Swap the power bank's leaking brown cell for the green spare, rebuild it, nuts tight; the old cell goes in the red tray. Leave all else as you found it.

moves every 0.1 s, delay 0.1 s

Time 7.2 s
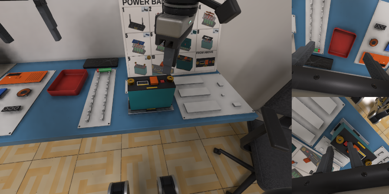C548 R519547320500600500435500424032e589499301 L429532329500600500401500488110e394509275

R503502498500556500500
R502502498500555500500
R502502498500547500500
R502501499500536500500
R501500500500521500500
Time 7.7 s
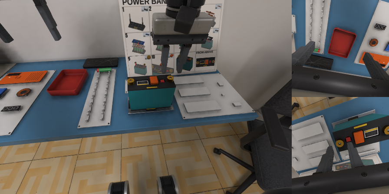C548 R521549319500600500400500509032e590494298 L429532329500600500401500488110e394508275

hold
hold
hold
R500503500500514500496
R500505499500529500500
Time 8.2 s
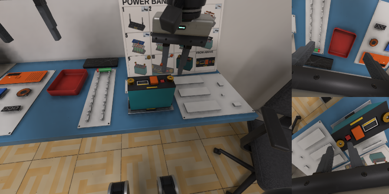C548 R521549319500600500403500523032e590494297 L429532329500600500401500488110e394508275

R500507499500541500500
R499508500501549500500
R499510500501553500500
R500510500500552501500
R500509500500543501500
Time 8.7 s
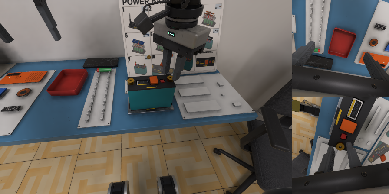C548 R521553318500600501452500588028e589491296 L429532329500600500401500488110e394508275

R500507500500532500500
R500504500500518500500
hold
hold
hold
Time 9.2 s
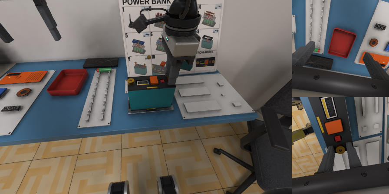C548 R521556318500600500490500599028e588490295 L429532329500600500401500488110e394508275

R500500500500475500472e501503502
R500500500500451499500
R500500500500441499500
R500501500500440500500
R500500500499440500500
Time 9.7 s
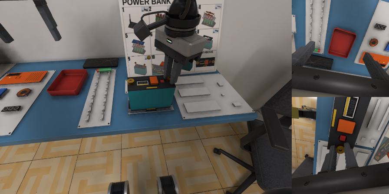C548 R521556318500600500429500571018e590495298 L429532329500600500401500488110e394509275

R500500500500441500500e502511505
R500500500500441500500
R499500500500440500500
R499500500500440500500
R499500500500440499500e500508504
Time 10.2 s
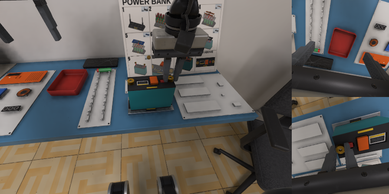C548 R521556318500600500405500469018e591501301 L429532329500600500401500488110e394509275

R500500500500440499500
R499500500500440500500
R499500500500441500500
R499500500500441500500
R499500500500440500500e500507503
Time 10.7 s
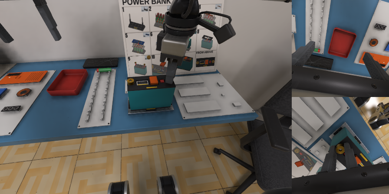C548 R521555318500600500484500401018e591507303 L429532329500600500401500488110e394508275

R499500500500440500500
R499500499500440500500
R499500499500440500500
R499500499500440499500
R499500500500440499500e499505502
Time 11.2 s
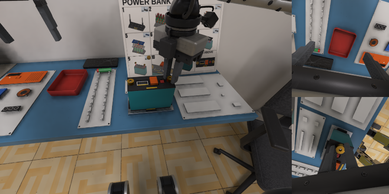C548 R521556318500600500581500442018e591512305 L429532329500600500401500488110e394509275

R499500500500440500500
R499500500500440500500
R500500500500440500500
R500500499500441499500
R500500499500441499500e498505502
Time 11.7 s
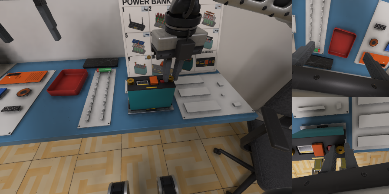C548 R521555318500600500589500546018e590516306 L429532329500600500401500488110e394508275

R500500500500444499500
R500500500500464499500
hold
hold
R500500500500500500500
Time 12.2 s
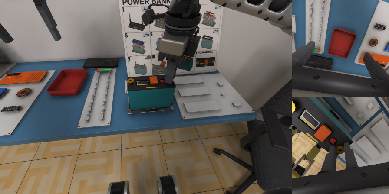C548 R521555318500600500543500590018e590517307 L429532329500600500401500488110e394508275

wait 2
R500500500500525500515
R500500500500549500510
R500500500500559500500e503491497
R500500500500559500500
R500500500500560500500
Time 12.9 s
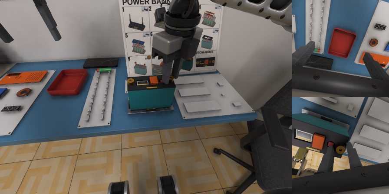C548 R521555318500600500590500543028e590514306 L429532329500600500401500488110e394508275

R500500500500560500500
R500500500500560501500e502490496
R500500500500559501500
R500500500500559500500
R500500500500560500500
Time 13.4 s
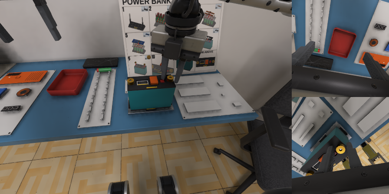C548 R521555318500600500580500439028e591510304 L429532329500600500401500488110e394508275

R500500500500560500500e501489496
R500500500500560500500
R500500500501559500500
R500500500501559500500
R500500500500560500500e501488495
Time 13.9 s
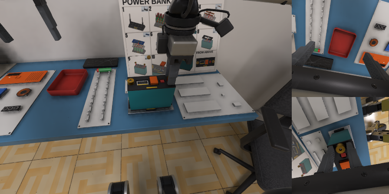C548 R521555318500600500482500402028e591505303 L429532329500600500401500488110e394508275

R500500500500560501500
R500500500500560501500
R500500500500559500500
R500499500500559500500
R500500500500560500500e498486494
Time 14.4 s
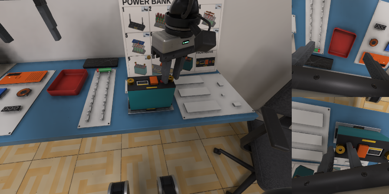C548 R521555318500600500404500472028e590500300 L429532329500600500401500488110e394508275

R500500500500560500500
R500500500500560500500
R500500500500559500500
R500500500500559500500
R500500500500560500500e496485492
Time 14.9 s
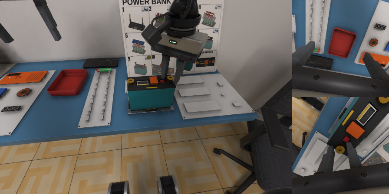C548 R521556318500600500432500573028e589493297 L429532329500600500401500488110e394509275

R500500500500556500500
R500499500501535500500
R500500500500513500500
R500500500
R500500500
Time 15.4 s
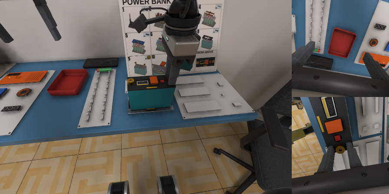C548 R521555318500600500490500600028e588489295 L429532329500600500401500488110e394508275

R500500500500495500487
R500500500500475500500
R500500500500453500500
R500500500500443500500
R500500500500441500500
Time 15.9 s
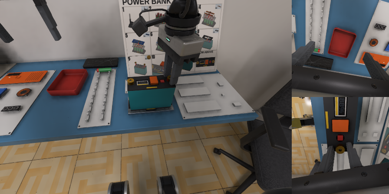C548 R521555318500600500446500584028e589493297 L429532329500600500401500488110e394508275

R500500500500440500500e503510505
R500500500500440500500
R500500500500441500500
R500500500500441500500
R500500500500440500500
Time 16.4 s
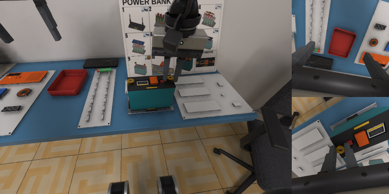C548 R521555318500600500400500491019e591500300 L429532329500600500401500488110e394509275

R500500500500440500500e501510504
R500500500500440500500
R500500500500440500500
R499500500500441500500e500507503
R499500500500441500500
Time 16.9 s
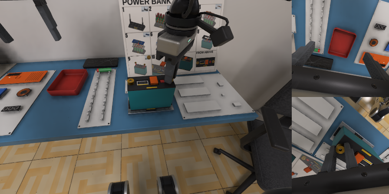C548 R521555318500600500464500407019e591505302 L429532329500600500401500488110e394509275

R499500500500440500500
R500500500500440500500
R500500500500440500500
R499500500500440500500e499507503
R499500500500440499500
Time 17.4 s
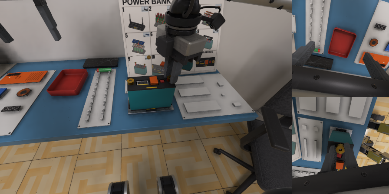C548 R521555318500600500567500426019e591510304 L429532329500600500401500488110e394508275

R499500500500441499500
R500500500500441500500
R500500500500440500500
R500500500500440500500e498506502
R500500500500440499500
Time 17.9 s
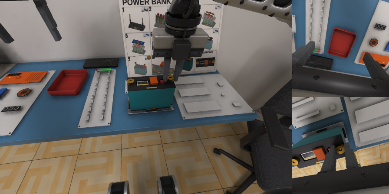C548 R521555318500600500597500526019e590515306 L429532329500600500401500488110e394509275

R500500500500440499500
R500500500500444500500
R500500500500465500500
R500500500500487500500
hold
